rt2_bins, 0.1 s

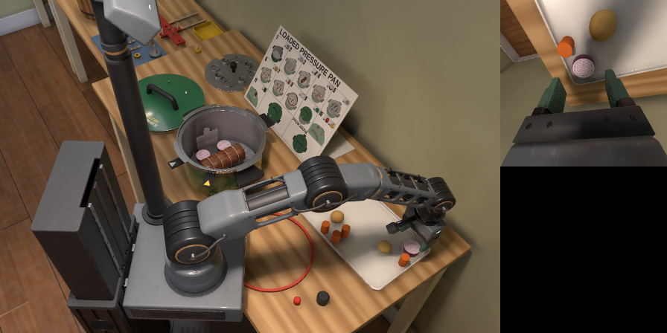R 651 147 86, -1 0 -100, -54 84 0, 66. Base. Camera 220 -582 1254, -2 64 -77, 100 3 0

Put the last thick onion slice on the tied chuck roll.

0 128 128 123 129 127 128 76 128 128 128
